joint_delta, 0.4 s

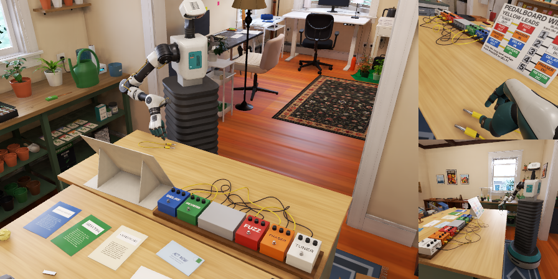R joints -36 39 135 4 -57 75, 319 -307 74, 20 31 -93, 84 -55 0, 10, tips 15 29 124, 15 64 126, 7 44 74, -10 40 66, -21 39 59. Torso joints 430. Base. Camera 2087 -822 1051, -80 36 -48, 41 91 0

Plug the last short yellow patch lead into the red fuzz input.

R513470486501501468503t500498500i499502500m500500500r500500500l499500500 B500500500
